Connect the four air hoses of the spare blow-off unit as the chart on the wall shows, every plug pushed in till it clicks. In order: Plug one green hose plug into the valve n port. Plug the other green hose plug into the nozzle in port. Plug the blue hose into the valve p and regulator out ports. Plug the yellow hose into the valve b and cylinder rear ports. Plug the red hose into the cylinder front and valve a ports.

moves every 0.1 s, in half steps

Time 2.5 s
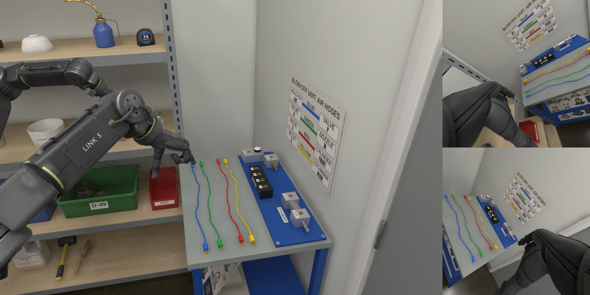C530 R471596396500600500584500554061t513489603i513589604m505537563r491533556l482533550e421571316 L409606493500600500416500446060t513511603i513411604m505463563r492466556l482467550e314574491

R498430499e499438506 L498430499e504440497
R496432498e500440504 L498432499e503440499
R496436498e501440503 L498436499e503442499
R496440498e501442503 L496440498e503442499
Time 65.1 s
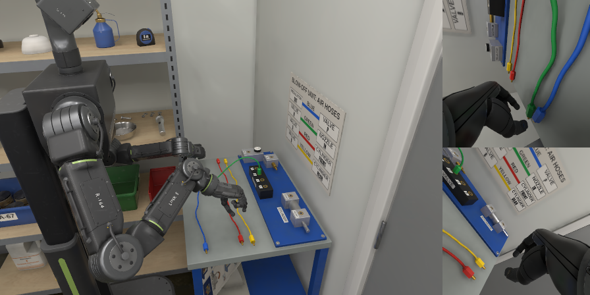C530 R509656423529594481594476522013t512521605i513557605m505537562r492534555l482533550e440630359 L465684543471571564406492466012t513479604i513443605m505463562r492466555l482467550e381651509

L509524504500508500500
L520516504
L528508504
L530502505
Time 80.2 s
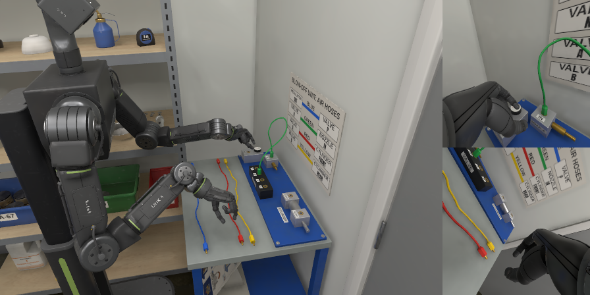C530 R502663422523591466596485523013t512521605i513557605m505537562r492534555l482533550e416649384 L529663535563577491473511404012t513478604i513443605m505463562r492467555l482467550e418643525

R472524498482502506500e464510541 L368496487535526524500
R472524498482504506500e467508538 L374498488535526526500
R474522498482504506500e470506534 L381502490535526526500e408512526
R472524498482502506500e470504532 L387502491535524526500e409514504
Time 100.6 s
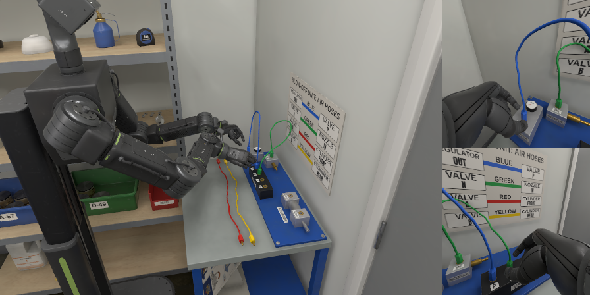C530 R524662502554572545578477442012t513522604i513557605m505536563r492534555l482533550e467625424 L517663543558580482456512411012t513478604i513443605m505463562r491466556l482467549e407645531

R470496434457490474500e422584456 L467492472536522521500
R474498424453492479500e424572454 L468494476538522521500
R477500421450494485500e430560457 L472498479538522523500
R480504417450496493500e435550461 L473500484538520523500
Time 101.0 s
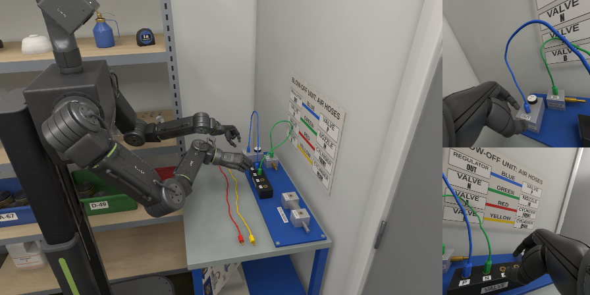C530 R520662490559575529578456455012t513522604i513557605m505536563r492534555l482533550e456637416 L512662540546588494444524420012t513478604i513443605m505463562r491466556l482467549e404644535

R484506418449498499500e440542466 L474502486537520525500
R486508419450498505500e445536471 L476504490537520525500
R487510419451498509500e448530476 L477506491537520527500
R489512420450500511500e451526479 L477510493537518527500
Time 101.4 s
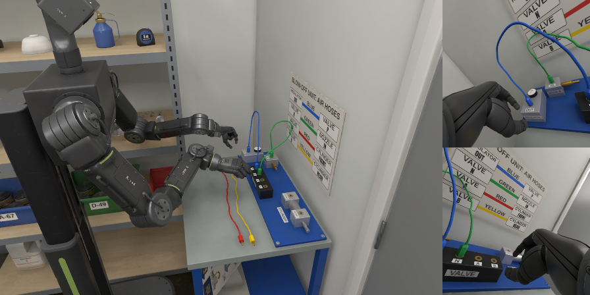C530 R519663479557581512579449467012t513522604i513557605m505536563r492534555l482533550e447643410 L509663539535593506434529431012t513478604i513443605m505463562r491466556l482467549e404643538

R492516418450500513500e453522479 L479512495535518528500
R495518415450500513500e453520481 L482514498535518528500
R497520415450498513500e453518483 L484516500534518530500
R499522416451498516500e451518489 L484518500534516530500
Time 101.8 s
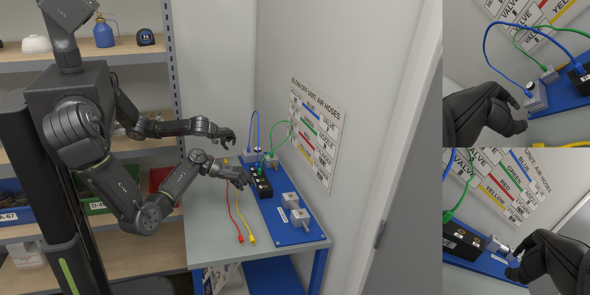C530 R518666465551585489583448482012t513522604i513557605m505536563r492534555l482533550e439646407 L505665539522595522423530444012t513478604i513443605m505463562r491466556l482467549e406641541

R500524418452498520500e454516496 L485520503534516530500
R501526422455498525500e458512505 L485522505535516528500e510500494
R503526425457498527500e463510510 L487526505535518528500e506508481
R504526427457496529500e471506512 L488528506535518528500e502512472
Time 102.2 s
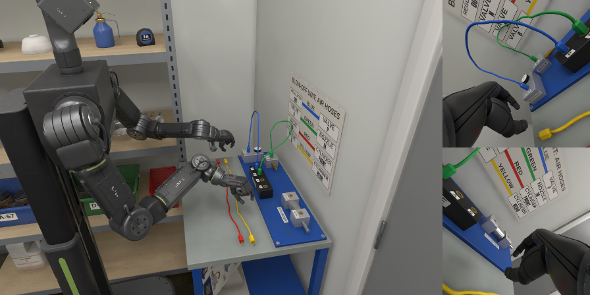C530 R518670452541585469589455496012t513522604i513557605m505536563r492534555l482533550e432649407 L503669541509592538414526457012t513478604i513443605m505463562r491466556l482467549e407640541

R506526430458496532500e479504512 L490528506533518528500e503514470
R507524432460494532500e487502513 L490528506532516530500e505512468
R506526436463492535500 L492530506529516533500e509512467
R508526438465492537500 L494530509527516535500e514510466
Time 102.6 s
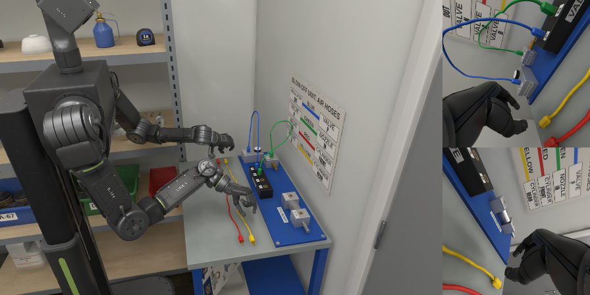C530 R519674440526582449596474509012t513522604i513557605m505536563r492534555l482533550e429649408 L501674542497584555406516470012t513478604i513443605m505463562r491466556l482467549e408642536

R509524441467492538500e512496509 L496528509525516536500e516508467
R509524443466492540500e516496512 L496528507522516538500e518508465
R508526446469492538500e515496514 L496528507521514535500e519508463
R507526452472492535500e513496515 L497528505518512531500e517508463
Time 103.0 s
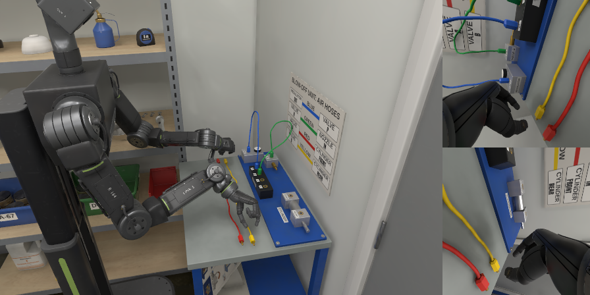C530 R520678430512575435599497516012t513522604i513557605m505536563r492534555l482533550e432649409 L500678544486575565402499479012t513478604i513443605m505463562r491466556l482467549e410644531

R504524462478494526500e509496516 L497526503513508523500e511506468
R502522474486496517500 L498522502509506514500
R499516485 L496514499
L496508499
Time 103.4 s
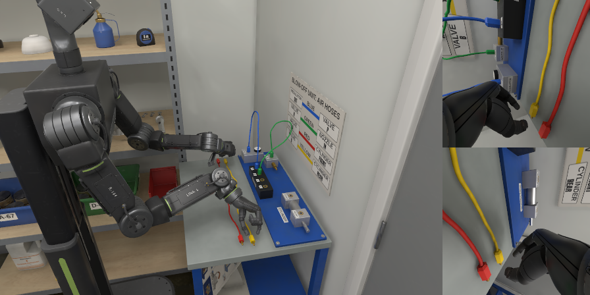C530 R521682426507571430598508518012t513522604i513557605m505536563r492534555l482533550e433648411 L500682545482570569402492482012t513478604i513443605m505463562r491466556l482467549e412645527

R498504498
hold
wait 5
R498500502 L498498502
hold
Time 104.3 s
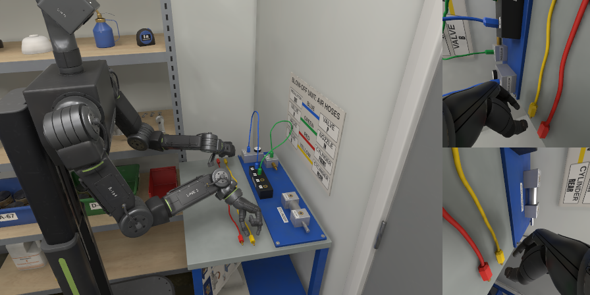C530 R521682426507571429598508518012t513522604i513557605m505536563r492534555l482533550e433648411 L500682545482570569402492483012t513478604i513443605m505463562r491466556l482467549e412645527

hold
hold
R498498500
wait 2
R498506502 L500508498
R498516502498498500500 L500518498500502500500
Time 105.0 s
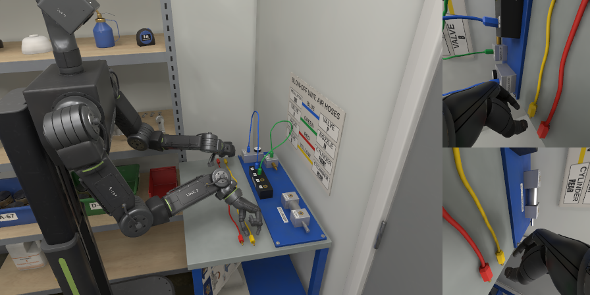C530 R521683427507571430598508518012t513522604i513557605m505536563r492534555l482533550e433648411 L500683545482570569402492483012t513478604i513443605m505463562r491466556l482467549e412645527

R498526502 L499528496
R498532502 L498532498
R498530502 L498530498500502500500
R498524500t500502500i500497500 L498524498t500498500i500503500
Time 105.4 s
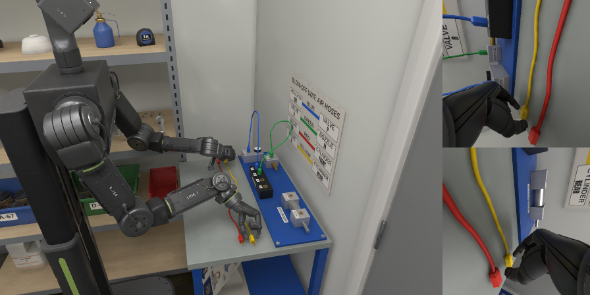C530 R521687427508570429598508518012t513522604i513557605m505536563r492534555l482533550e433648411 L500688545483570569402492483012t513478604i513443606m505463562r491466556l482467549e412645526

R498516500t500505500i500495500 L498516498t500495500i500505500
R498510500i500495500 L498510498i500506500
Rt500504500i500495500 Lt500496500i501506500
R498502500t500504500i501494500 Lt500496500i501506500
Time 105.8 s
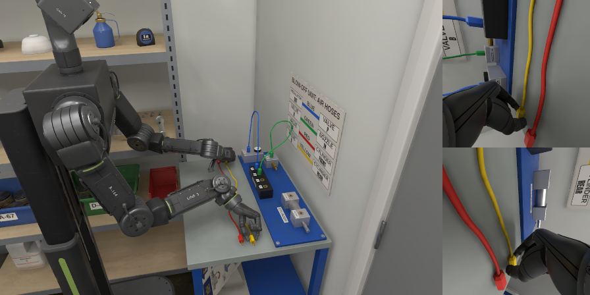C530 R521689427508570429598508518006t513526605i513553606m505536563r492534555l482533550e433648411 L500689545483570569402492484006t513474605i513447606m505463562r491466556l482467549e412645526

Rt500501500i501496500 Lt500499500i501504499
Rt501508498i502490497m500500499r500500499l500500499 Lt501491497i502511496m500500499r500500499
Rt502516494i503483493m501500497r500500497l500500498 Lt502483494i504519492m500500497r500500497l501500498
Rt502522491i504478490l501500498 Lt502478491i504522490
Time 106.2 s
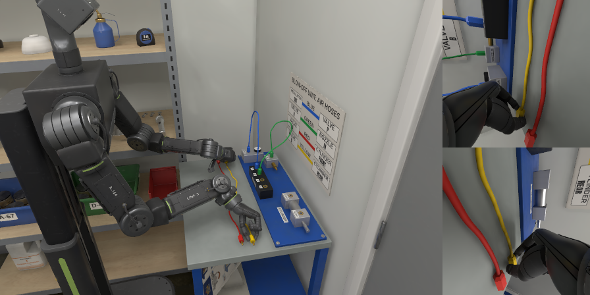C530 R521689427508570429598508518003t513528604i513550605m505537561r492534554l482533549e433648411 L500689545483570569402492484003t513472604i515451605m505463560r491466554l482467548e412645525

Rm500500497r500500498l501500498 Lm500500497
Rt502522491i504479490m500500497r500500498l501501498 Li502521490m500500497r500500498l500500498
Rr500500498 Lt504480492r500500498
Rm500500497r500500498l500500498 Lm500500497r500500498l500500498
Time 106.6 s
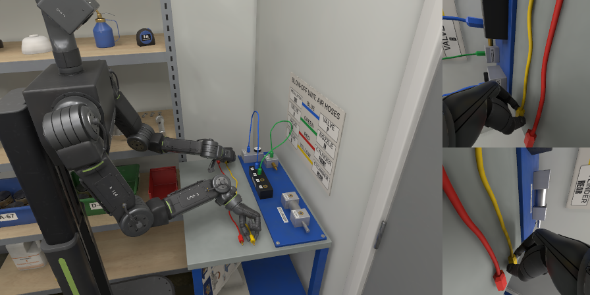C530 R521689427508570429598508518002t513528604i513549605m506537558r492534551l483534546e433648411 L500689545483570569402492484002t513472604i514451605m505463557r491466551l482467546e412645525

R497502497502500500500 L496502501498500502500
R497500497506500501500t503522491i504479491m500500497r500500498l500500498 L496500501494500499500i504521491m500500498r500500498l500499498
R497498497512500503500 L496498501488498497500m500500498
R497494497520502502500 L496492499477498493500
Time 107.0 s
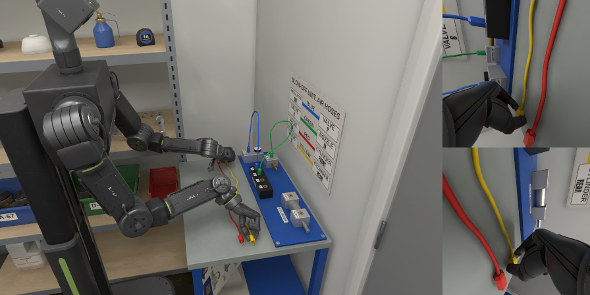C530 R521689427507573432598508519002t513528604i513550605m506537555r492534549l482533544e433648411 L500689545484573567402493484002t514472604i513451605m506463554r492466549l482466544e411645526

R498490498530504505500m500500498r500501498l500501499 L498488498467496491500m500499498r500499498l500499499
R498484498538504504500 L499482496462494487500
R498476500542504503500t502519493i503482492m500501498l500501499 L499474496458492484500t500485495i502514495l500499499
R498472500544506504500t502517494i503484494r499501499 L497468493457492482500t499491497i501509497r500499499
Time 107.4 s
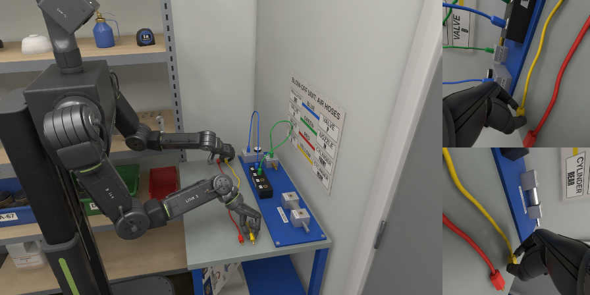C530 R521687427504585447598507518003t513528604i514549605m506538553r492535548l482534543e431649410 L500687544487586550402496482003t514472604i513450605m506462553r492465548l481465543e409645527

R498468500544508504500t502514495i503486495l500501499 L498464491455490480500
R500464500544508504500t501512496i501488496 L501462488455488480500r500499499
R502462502544510504500t501511497i500489496r500501499 L503462488455486482500i502510497
R502460502544510506500 L503460486456484484500
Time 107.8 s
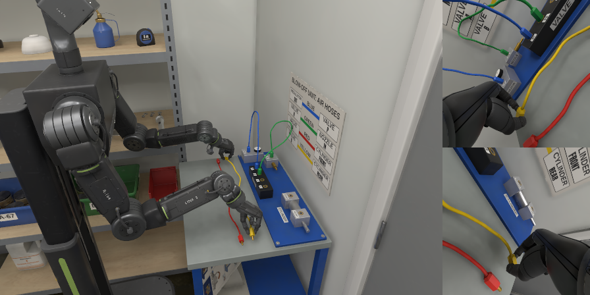C530 R521682428499595469599505515003t513528604i513550606m506538552r491536547l482535542e429649409 L501682541495596527403501476004t513473604i513450606m506462553r492464547l481464543e406646528

R501460504546512506500r500501500 L504458484458482484500
R499458504546512506500t502511497i502490497e510498490 L502456482458482484500
R497456505544514506500e513498478 L501456478461480483500
R498454508544514504500e515498469 L502454472461478481500e495502495
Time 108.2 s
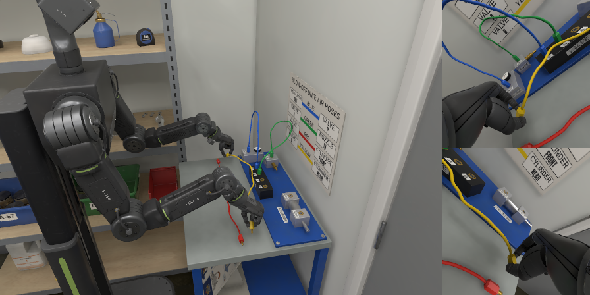C530 R521676430495600493599506509003t514528605i514550606m506538552r491536547l482535542e430649408 L502675538502600504406504465004t513472604i514450606m506462553r492464547l481464543e405647526

R499452512545516502500e513498470 L506454464461478481500e497500503
R504452517545516500500t500511496i501488495e514496472 L512454456461476481500e499498512
R511454525545516500500e519496478 L519456445461476481500e508498502
R523456534543516499500t500510496i501489496e532492476 L529458433463474481500e518498494
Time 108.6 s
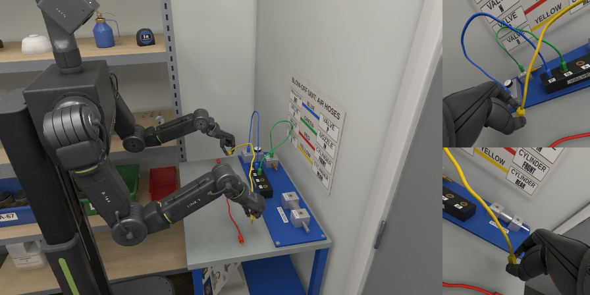C530 R521669433495599515600505503003t514528605i513550605m506538552r491536547l482535542e433649404 L504669531512598487411505454003t513472604i514450606m506462553r492464547l481464543e405647527

R537460543543516501500i502490497e545486475 L540462423463474481500t501488496i501512495e526496492
R558466550541516501500e563476473 L551468411463474481500t502486495i502514494e538490494
R577474556541516501500t501512496i502488496e578468474 L561476403463474481500t502484494i503516493e546486496
R593482562537516498500t501514495i502485494e585460476 L566484398465474482500t502482493i503518492e552484495
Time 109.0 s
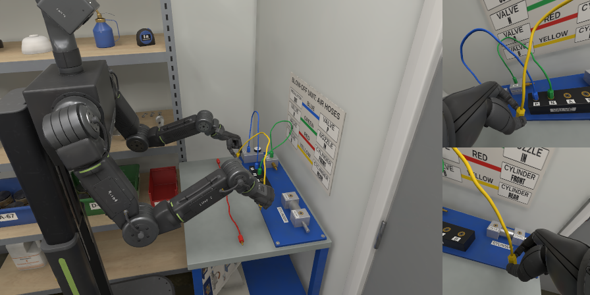C530 R531663443496592539600507495003t514528604i513550606m506538552r491536547l482535542e441646400 L514663515527591469421503439003t514472604i514451605m506462553r492464547l481464543e410646525

R600490568538516496500t501516494i503483493e590454483 L569492395468476480500t502480492i503520491e557482492
R603498570537514492500t501518493i503481492e584454500 L571498393470476479500t502479492i503521491e560480489
R601504572538514488500t502520492i504480491e577452511 L574504392472478477500e564476482
R594510574536514486500t502521492i501479490e572452518 L574508392475480476500e567474476
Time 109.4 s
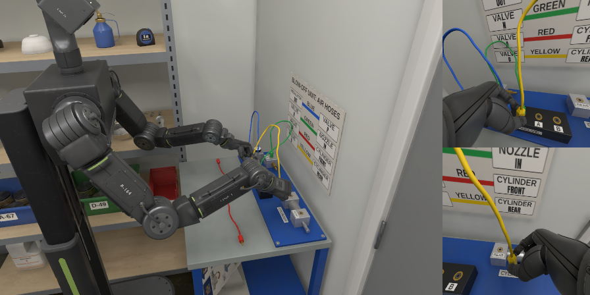C530 R546663454501584555599506489002t512529604i517549605m506538552r491536547l482535542e455639399 L525663501539583460429500430003t514472604i514451605m506462553r492464547l481464543e419643524

R582512572534514485500t505521492e565452523 L570512397477482476500e562476461
R564514560528510486500i504480491e551462530 L559514411480486479500e548482449
R546514543521508488500e534472532 L544514432485490484500
R527512527 L526512457490494490500
